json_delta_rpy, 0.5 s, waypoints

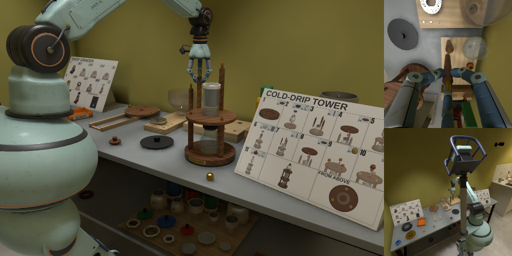R 614 -97 241, 0 0 -100, 87 -50 0, 14, tips 0 -16 145, 13 7 146, -13 7 146. Base. Camera -472 -760 473, 79 51 -34, 54 -84 0

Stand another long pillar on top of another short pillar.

{"arm": {"position": {"x": -33.4, "y": -102.1, "z": 118.0}, "rotation": {"roll": 0.0, "pitch": 0.1, "yaw": 0.0}, "grip": 0.00, "thumb": {"thumb_x": 0.0, "thumb_y": 10.5, "thumb_z": -5.3}, "index": {"index_x": -14.6, "index_y": -7.7, "index_z": -8.5}, "middle": {"middle_x": 13.9, "middle_y": -7.9, "middle_z": -8.4}}, "base": {"forward": 0.1, "left": 0.0, "turn_left": 0.0}}
